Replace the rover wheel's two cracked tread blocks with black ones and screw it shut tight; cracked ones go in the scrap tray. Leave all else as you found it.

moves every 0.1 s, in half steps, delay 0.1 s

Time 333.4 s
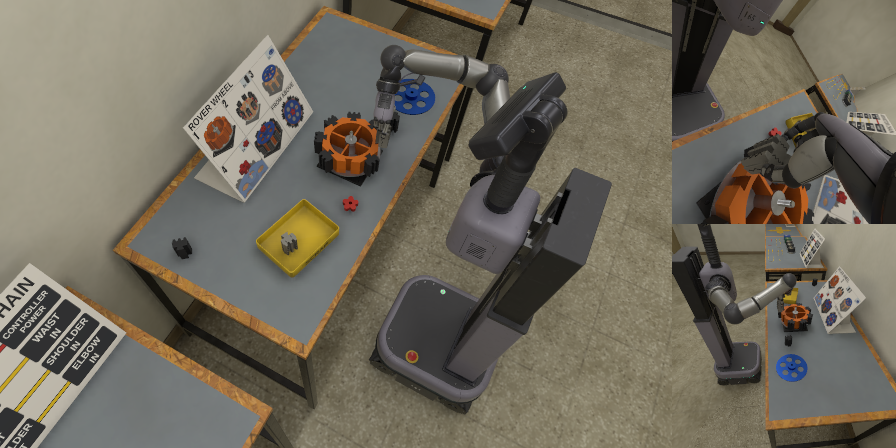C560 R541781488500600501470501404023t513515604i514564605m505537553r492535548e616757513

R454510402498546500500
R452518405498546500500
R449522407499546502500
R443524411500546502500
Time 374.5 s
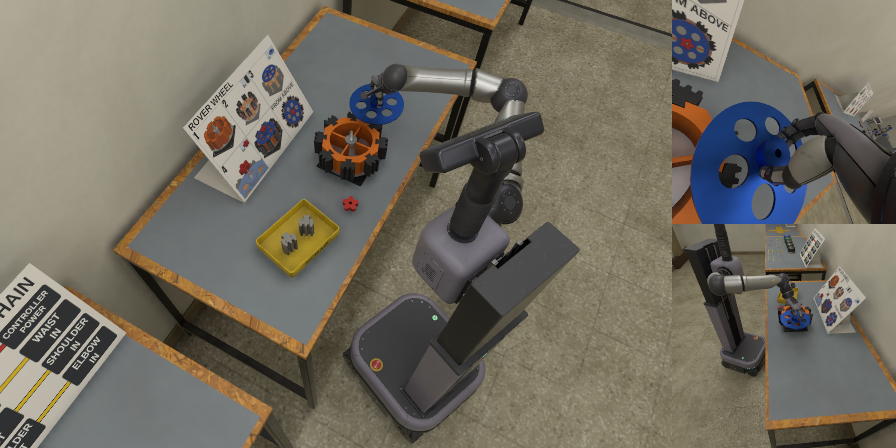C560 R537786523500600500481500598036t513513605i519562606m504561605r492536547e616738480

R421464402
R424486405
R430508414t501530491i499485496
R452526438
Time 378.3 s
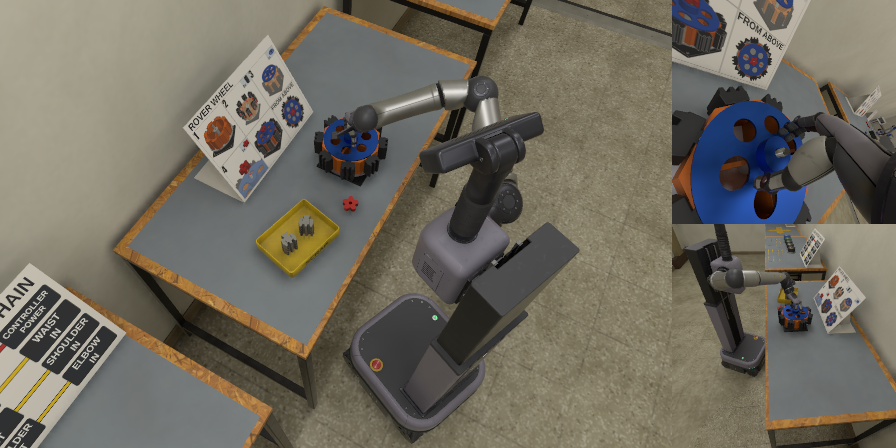C560 R519798500500600500481500598062t513501605i520576606m506576606r492534554e597736479

R499460496e510490498
R499450486500494500500
R499452469500486500500t500499500
R498466441500474500500
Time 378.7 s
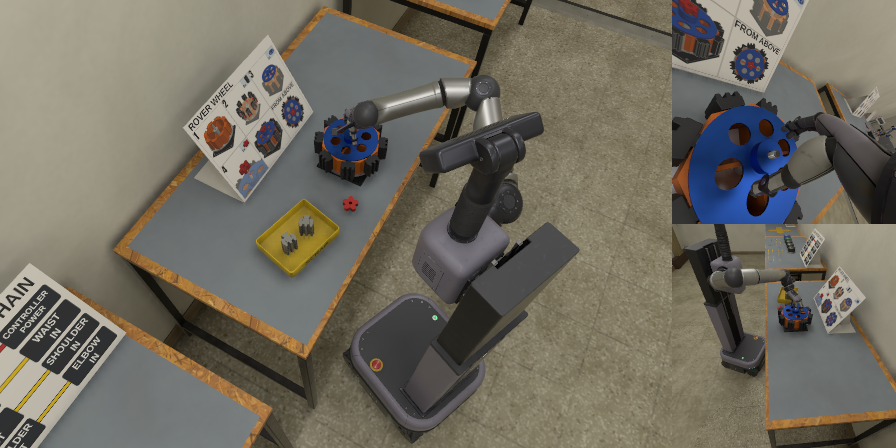C560 R518793499500600500480500598075t512495605i520584605m505583606r492533555e598734479

R496482415500464500500
R494496397500456500500
R494504390500454500500e510496498
R496510390500454500500e506500499
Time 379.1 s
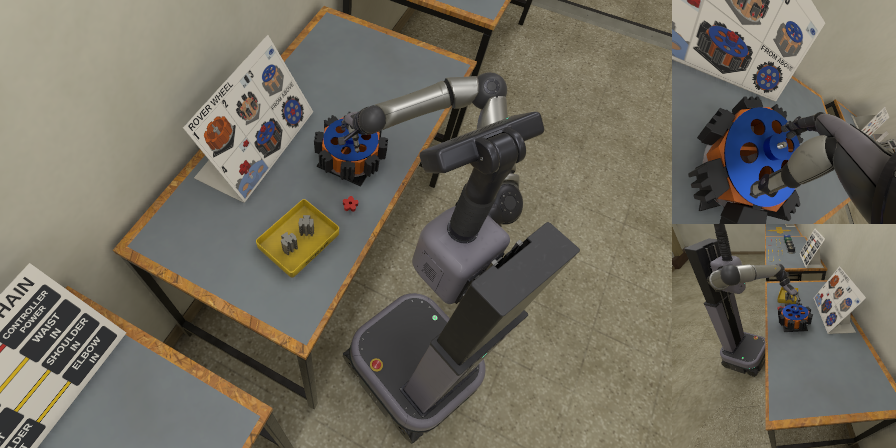C560 R518789487500600500462500592076t512495605i520584605m505583606r492533555e601731478

R496516392500454500500e500502500
R495528394500454500500e492504502
R494542401500452500500
R494562417500452500500
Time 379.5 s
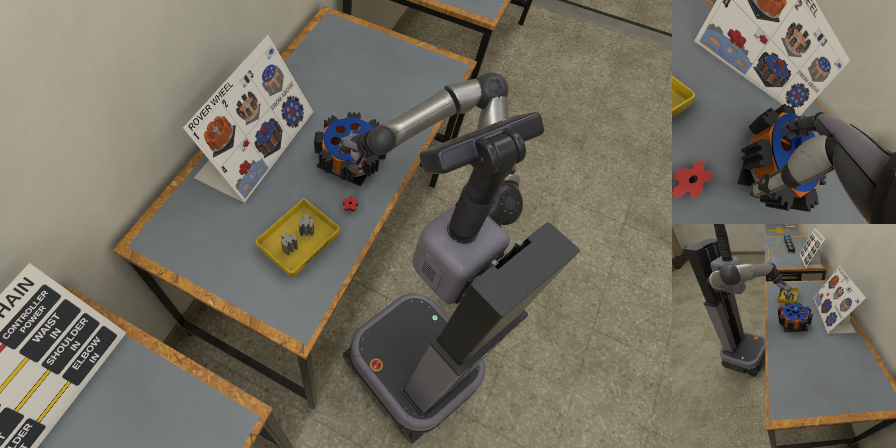C560 R517792468500600500438499578076t512495605i520584605m505583606r492533555e601731477

R497580435498452500500
R499592455498454500500
R501596471498456500500
R501580485500464500500e496550519
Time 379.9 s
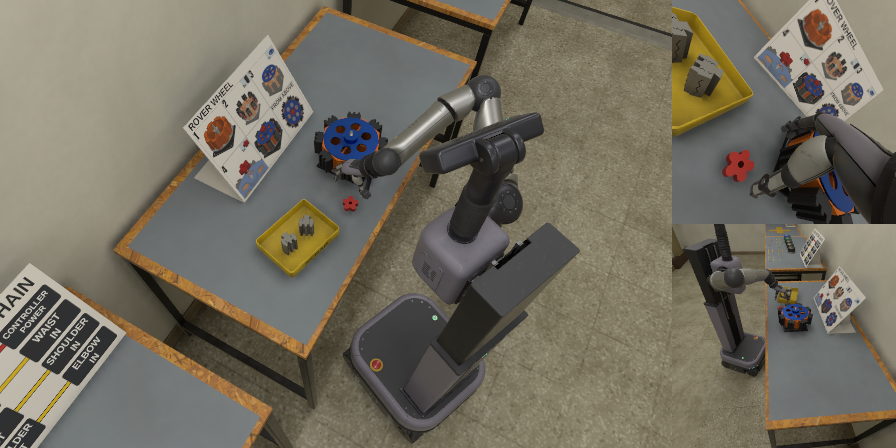C560 R517805456499600500418499557076t512495605i520584606m505583606r492533555e598736479

R501560494500474500500
R500534498500486500500
hold
R500504498500498500500
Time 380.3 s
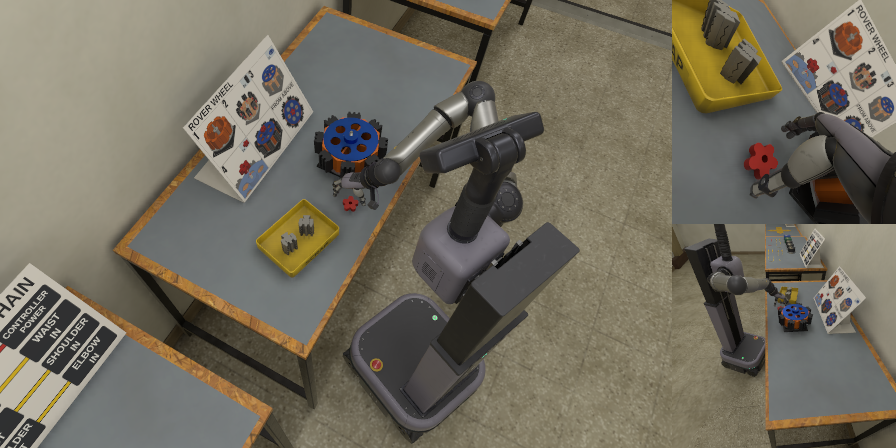C560 R517817454500600500409500542076t512495605i520584606m505583606r492533555e598743482

hold
hold
hold
R500518500t500508500i500492500m500493500
R500534500t500511500i500489500m500489500
